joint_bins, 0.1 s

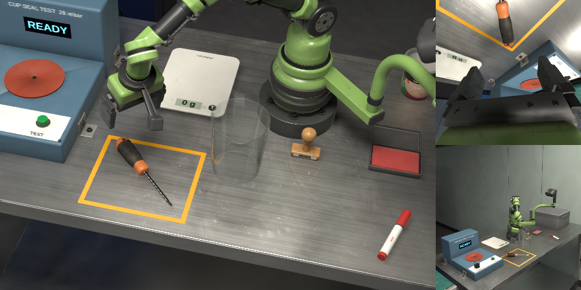R joints 0 50 75 -36 65 80, 395 -49 154, 1 -26 -97, 100 5 0, 94. Camera 869 899 1125, -41 -57 -71, -84 55 5

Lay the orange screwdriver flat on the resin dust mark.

done
